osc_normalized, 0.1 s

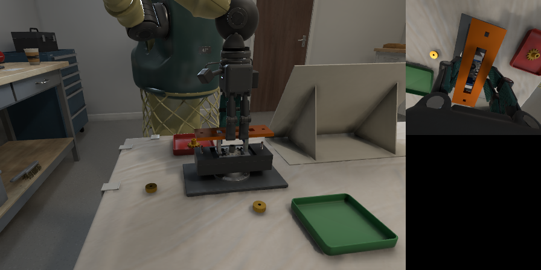R 695 -219 135, 0 0 -100, -92 38 0, 57. Base. Camera 1126 -552 334, -80 47 -37, 51 86 -1

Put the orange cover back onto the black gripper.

[0.001, -0.002, -0.020, 0.000, 0.000, 0.000, 0.17, 0.000, 0.000, 0.000]
